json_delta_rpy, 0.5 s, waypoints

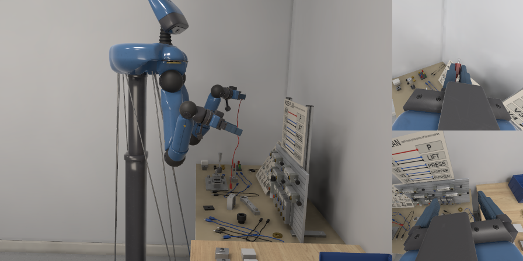R 377 -468 508, 92 13 -37, 14 -99 0, 94. L 472 201 595, 69 70 -17, 71 -70 0, 14. Base. Camera 209 -2123 785, 0 99 -17, 100 1 3

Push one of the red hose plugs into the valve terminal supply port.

{"right": {"position": {"x": 0.1, "y": -0.2, "z": -0.1}}, "left": {"position": {"x": -7.2, "y": 8.5, "z": 121.7}, "rotation": {"roll": -1.7, "pitch": 1.3, "yaw": 1.2}, "grip": 0.00}, "base": {"forward": 0.1, "left": 0.0, "turn_left": 0.0}}
